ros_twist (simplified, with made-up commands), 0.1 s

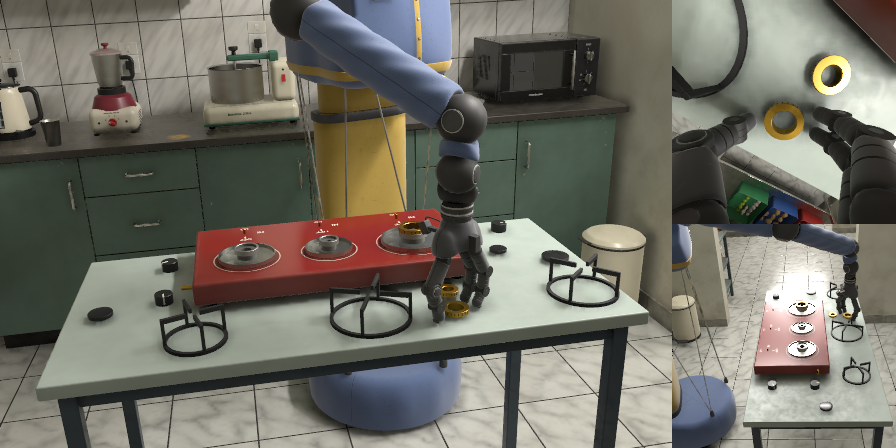R 940 -301 22, -1 0 -100, -31 95 0, 72, tips 0 -48 177, 15 47 178, -15 47 178. Base. Camera 1953 -949 632, -87 35 -34, 39 92 -5

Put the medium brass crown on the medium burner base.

twist: {linear: {x: 0.000, y: 0.000, z: 0.000}, angular: {x: 0.00, y: 0.00, z: 0.00}}
gripper: {position: 0.072}
thumb: {thumb_x: 0.000, thumb_y: 0.000, thumb_z: 0.000}
index: {index_x: 0.000, index_y: -0.011, index_z: 0.000}
middle: {middle_x: 0.000, middle_y: 0.000, middle_z: 0.000}
cmd_vel: {linear: {x: 0.000, y: 0.000}, angular: {z: 0.00}}
